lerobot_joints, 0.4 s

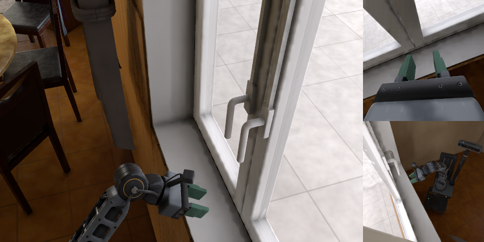R joints 19 11 42 -35 78 -148, 468 -248 1355, 44 -74 -52, -86 -51 0, 42. Torso joints 358. Camera -16 -461 2163, 62 34 -70, 47 -88 -1
{"j1.pos": 18.6, "j2.pos": 11.0, "j3.pos": 42.5, "j4.pos": -34.8, "j5.pos": 77.7, "j6.pos": -147.9, "grip.pos": 45, "t1.pos": 357.8}

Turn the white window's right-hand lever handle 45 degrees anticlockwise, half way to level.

{"j1.pos": 18.7, "j2.pos": 10.3, "j3.pos": 43.8, "j4.pos": -35.0, "j5.pos": 77.1, "j6.pos": -147.5, "grip.pos": 45, "t1.pos": 374.9}
